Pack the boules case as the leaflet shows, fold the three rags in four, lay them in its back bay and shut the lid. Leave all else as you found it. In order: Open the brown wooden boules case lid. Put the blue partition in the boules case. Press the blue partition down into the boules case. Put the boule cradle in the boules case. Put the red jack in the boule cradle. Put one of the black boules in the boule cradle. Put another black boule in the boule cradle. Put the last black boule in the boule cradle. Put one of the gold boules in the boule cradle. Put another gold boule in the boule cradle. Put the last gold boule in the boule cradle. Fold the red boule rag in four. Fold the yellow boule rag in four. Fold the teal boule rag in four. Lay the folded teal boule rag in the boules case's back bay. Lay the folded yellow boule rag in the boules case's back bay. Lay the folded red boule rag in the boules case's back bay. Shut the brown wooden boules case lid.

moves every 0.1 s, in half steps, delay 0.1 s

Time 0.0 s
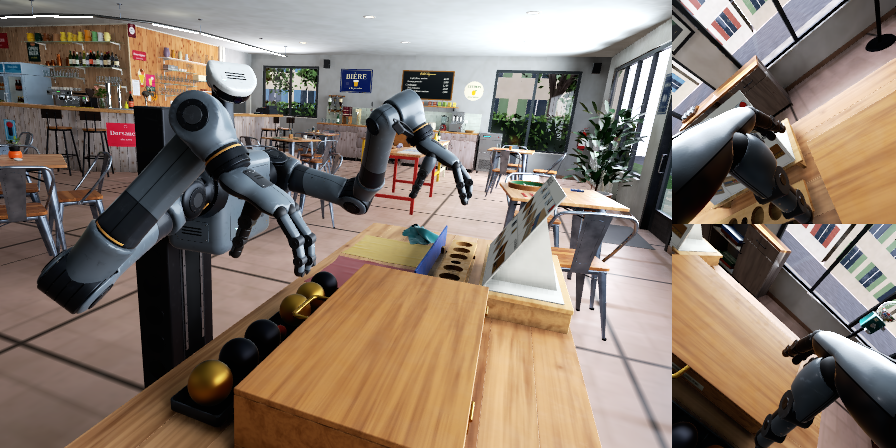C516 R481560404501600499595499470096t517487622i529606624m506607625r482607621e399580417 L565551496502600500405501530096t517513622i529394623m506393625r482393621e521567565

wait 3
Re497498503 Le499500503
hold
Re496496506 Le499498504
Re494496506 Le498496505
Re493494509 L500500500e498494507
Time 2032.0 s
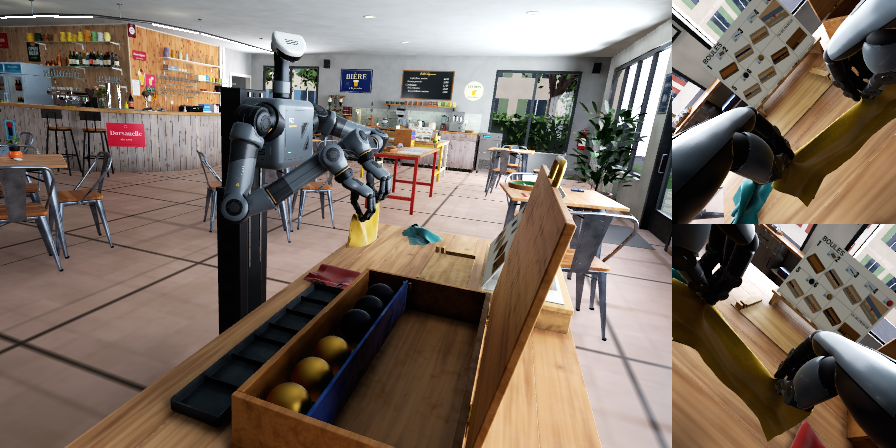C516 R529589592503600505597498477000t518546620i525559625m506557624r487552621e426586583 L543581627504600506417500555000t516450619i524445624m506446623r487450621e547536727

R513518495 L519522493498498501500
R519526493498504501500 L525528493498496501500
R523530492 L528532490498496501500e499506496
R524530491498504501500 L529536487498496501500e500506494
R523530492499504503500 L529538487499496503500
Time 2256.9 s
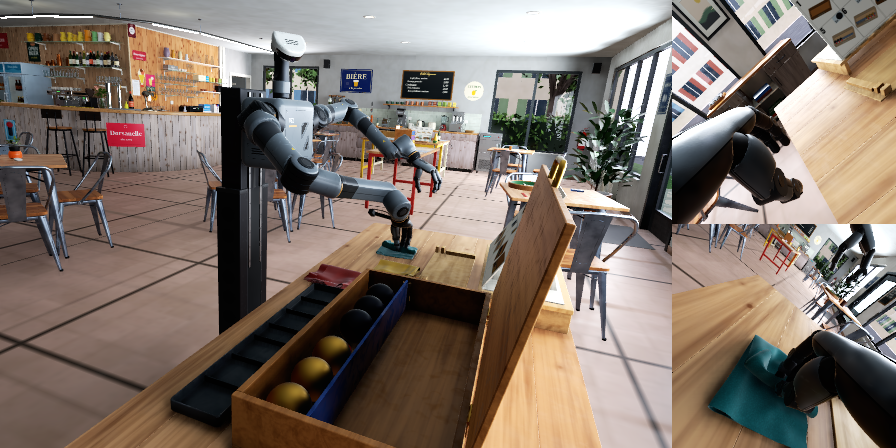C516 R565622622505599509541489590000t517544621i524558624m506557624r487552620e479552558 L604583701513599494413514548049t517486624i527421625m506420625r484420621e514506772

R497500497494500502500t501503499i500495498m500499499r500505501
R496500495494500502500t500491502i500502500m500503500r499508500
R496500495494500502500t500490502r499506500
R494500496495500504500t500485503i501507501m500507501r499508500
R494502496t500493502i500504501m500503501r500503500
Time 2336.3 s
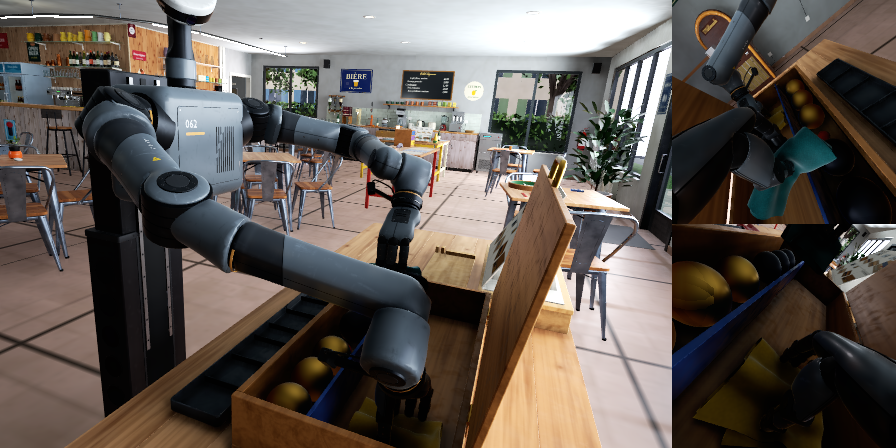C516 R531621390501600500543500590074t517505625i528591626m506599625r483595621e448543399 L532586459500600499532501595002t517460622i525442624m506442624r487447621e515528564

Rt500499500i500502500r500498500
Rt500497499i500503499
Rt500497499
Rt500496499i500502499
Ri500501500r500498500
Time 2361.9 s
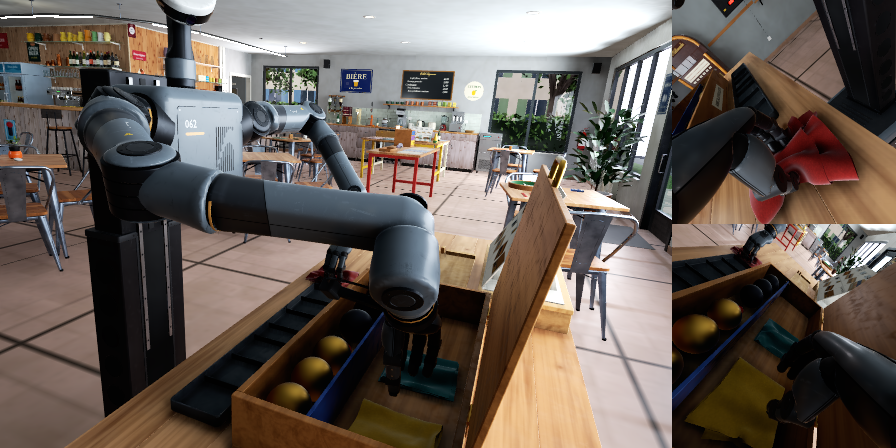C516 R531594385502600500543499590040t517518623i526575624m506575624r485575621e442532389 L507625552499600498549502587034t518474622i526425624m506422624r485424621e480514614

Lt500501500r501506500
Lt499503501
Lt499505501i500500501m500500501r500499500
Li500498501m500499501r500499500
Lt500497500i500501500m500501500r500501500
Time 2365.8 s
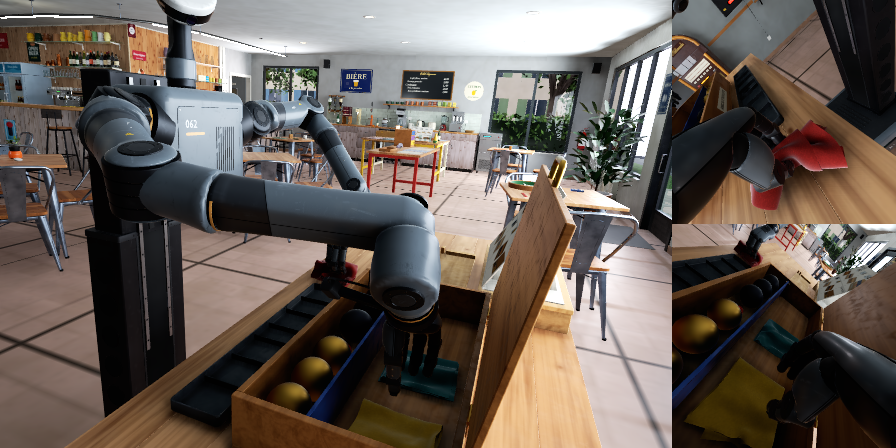C516 R531594385501600500543499590040t517518623i526575624m506575624r485575621e442532389 L508618552500600498549501587005t517460621i525439624m506439624r486442621e478508615

L500474500
L502476499
L500476500
L498480501
L498486501
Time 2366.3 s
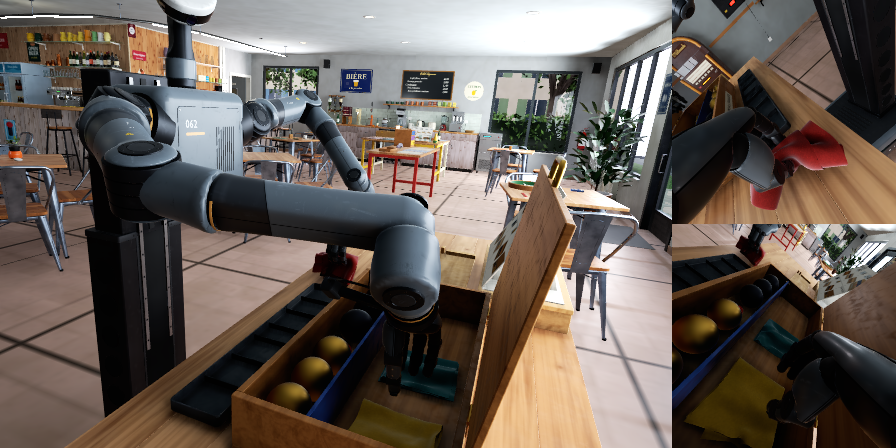C516 R531594385501600500543499590040t517518623i526575624m506575624r485575621e442532389 L507612552500600498549501587005t517460621i525439624m506439624r486442621e476503615

L500492500
hold
hold
hold
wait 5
L498486501
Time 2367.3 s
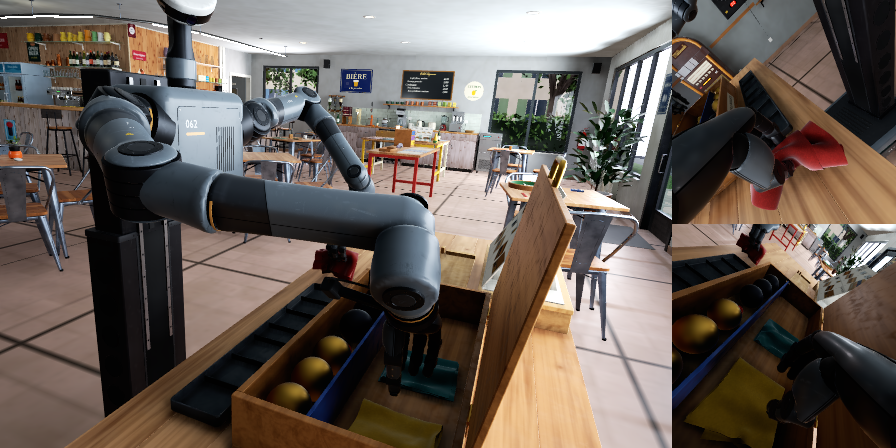C516 R531594385501600500543499590040t517518623i526575624m506575624r485575621e442532389 L507610552500600498549501587005t517460621i525439624m506439624r486442621e475503615

L501470502
L500450500
L499434498500498500500
L498428501
L500426500501498502500
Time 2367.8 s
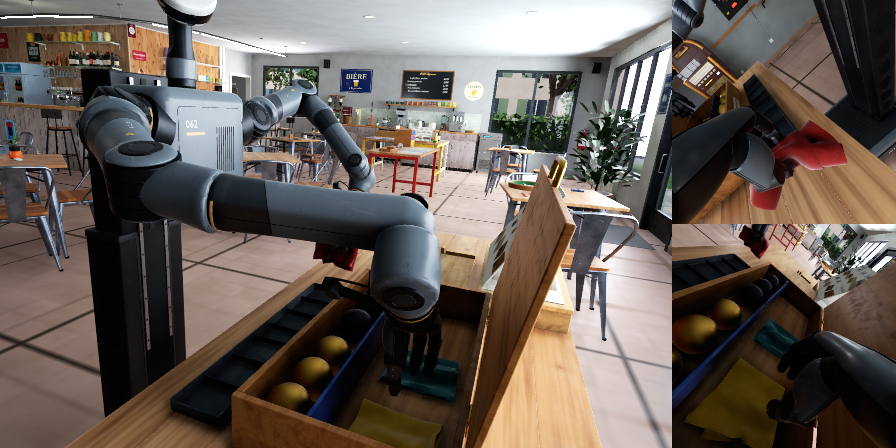C516 R531594385501600500543499590040t517518623i526575624m506575624r485575621e442532389 L507598552500600498548501588005t517460621i525439624m506439624r486442621e470493614

L501430496501496502500
L506436487
L516450475
L529468462498498501500
L539482448
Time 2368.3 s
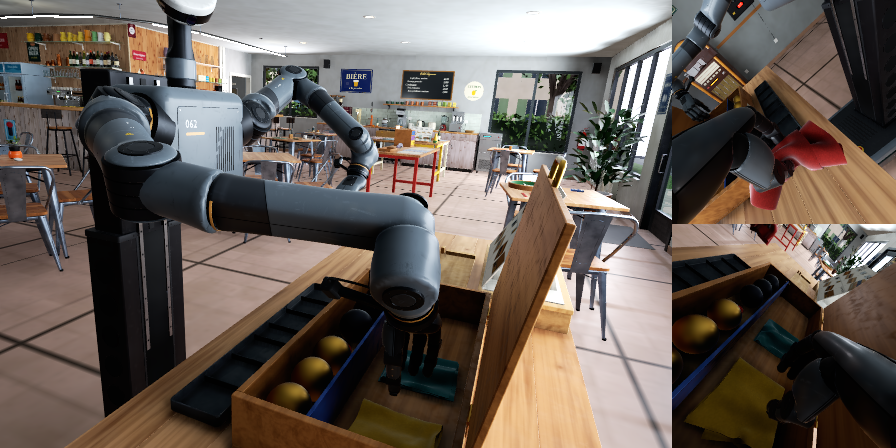C516 R531594385502600500543499590040t517518623i526575624m506575624r485575621e442532389 L510582548500600499546501589005t517460621i525439624m506439624r486442621e467488614

L543490438500498500500
L544494429
L542498427500498500500e561558486
L540498428
L541500432499498498500
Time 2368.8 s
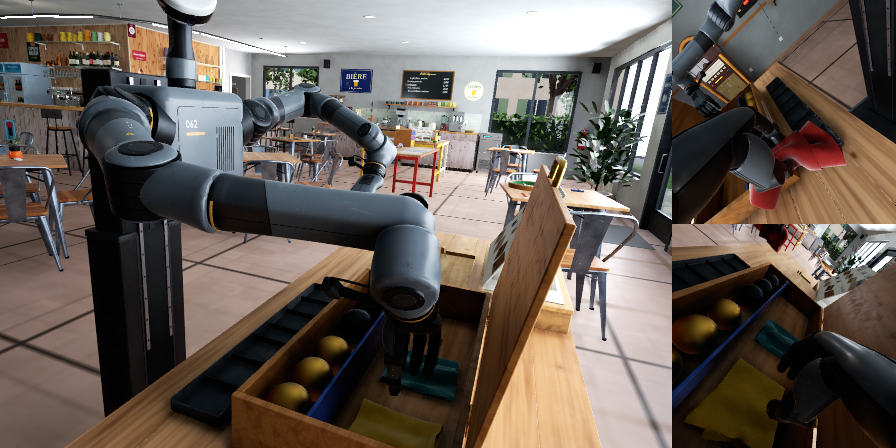C516 R531594385501600500543499590040t517518623i526575624m506575624r485575621e442532389 L521580531499600499545501589005t517460621i525439624m506439624r486442621e482503611

L541502436
L543500436499498498500
L543498436
L542496434
L543496431500498500500
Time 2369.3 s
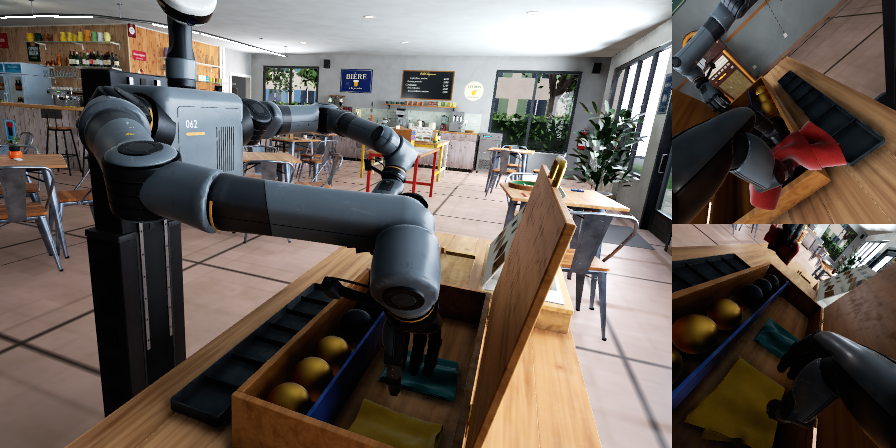C516 R531594385501600500543499590040t517518623i526575624m506575624r485575621e442532389 L532580513499600499544501590005t517460621i525439624m506439624r486442621e496516601

L543496431
L543496431499498498500
L543496431e540518439
L541498432499498498500e535512438
L541498430
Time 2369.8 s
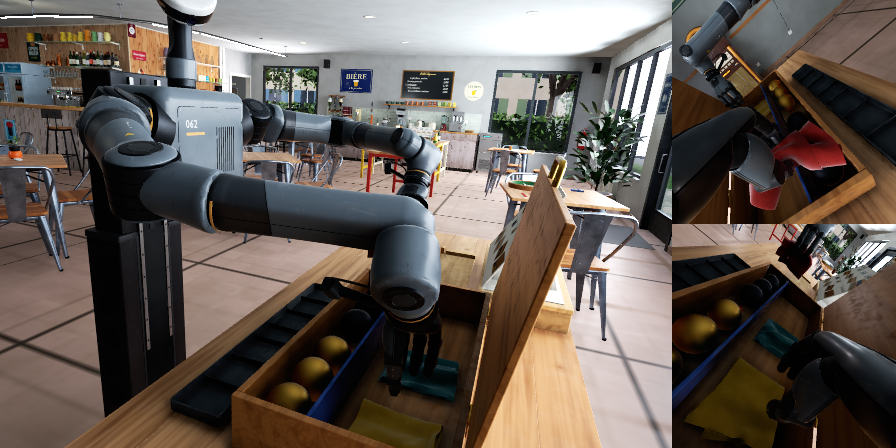C516 R531594385501600500543499590040t517518623i526575624m506575624r485575621e442532389 L544579495499600499542501591005t517460621i525439624m506439624r486442621e508523584

L541498430499498498500
L543498431
L544498433499498498500
L541500436
L535510445499498498500
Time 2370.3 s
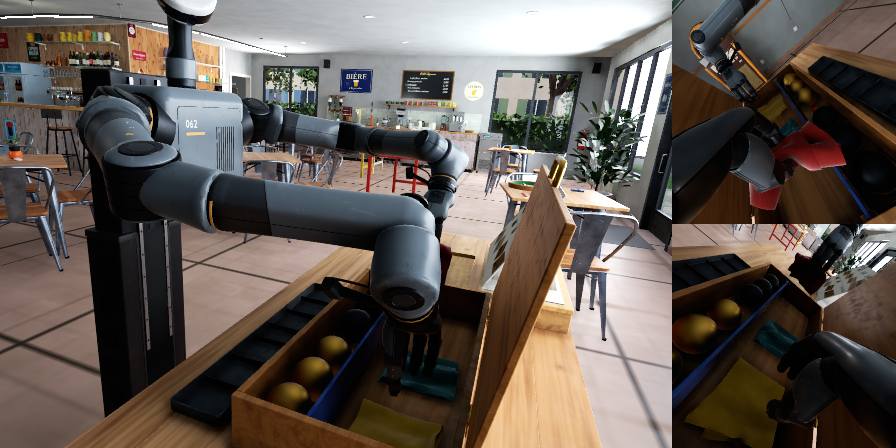C516 R531594385501600500543499590040t517518623i526575624m506575624r485575621e442532389 L555579476499600499541501591005t517460621i525439624m506439624r486442621e515526563

L530524455
L520544467
L511560479e498520465
L506572487e496524472
L505574492e491528476
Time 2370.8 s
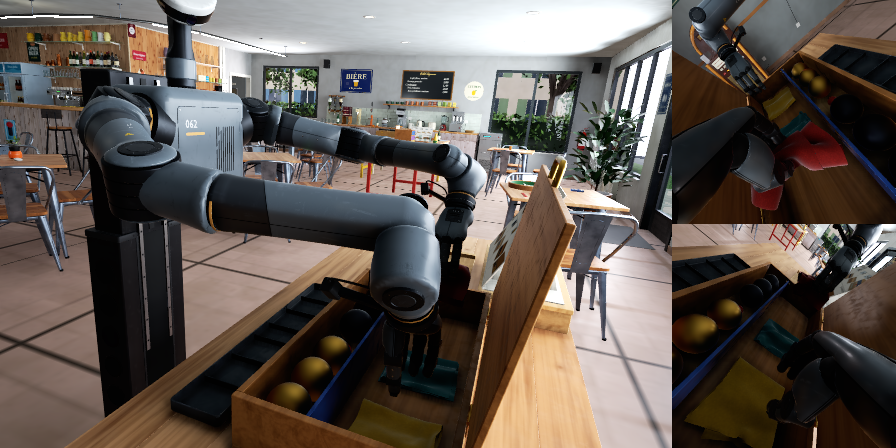C516 R531595385501600500543499590040t517518623i526575624m506575624r485575621e442532389 L561589466500600499540501591005t517460621i525439624m506439624r486442621e515531550

L502568495e492528477
L501552496
L499538496
L499524498500498500500
L503514503
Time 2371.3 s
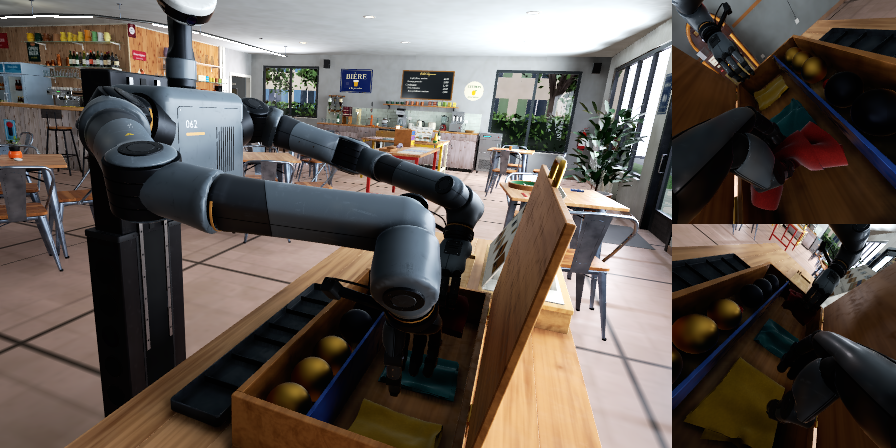C516 R531595385501600500543499590040t517518623i526575624m506575624r485575621e442532389 L561604465500600499540501591005t517460621i525439624m506439624r486442621e514536545

L503510508
L504510511
L505512513
L505512513
L505514513
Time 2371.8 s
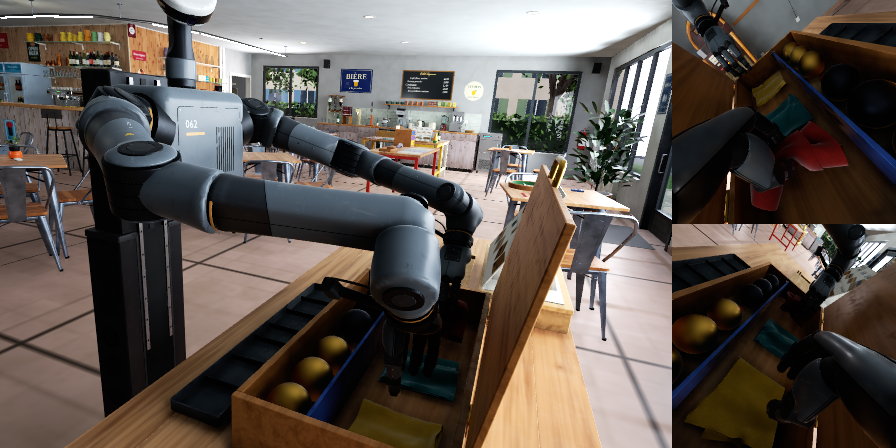C516 R531594385501600500543499590040t517518623i526575624m506575624r485575621e442532389 L563607467500600499540501592005t517460621i525439624m506439624r486442621e513538545

L505514515
L505514515
L505514513
L504514511
L505514513
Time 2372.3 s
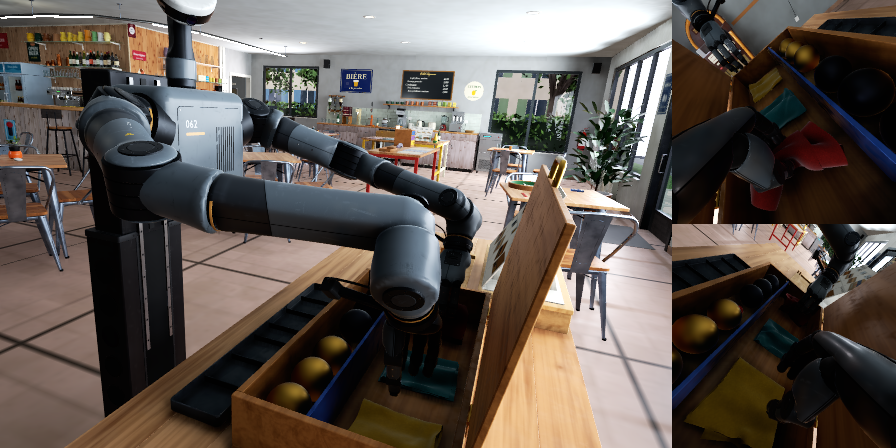C516 R531594385501600500543499590040t517518623i526575624m506575624r485575621e442532389 L564611471500600499540501592005t517460621i525439624m506439624r486442621e513539545

L505514515
L505516515
L505514513
L505512513
L505510513
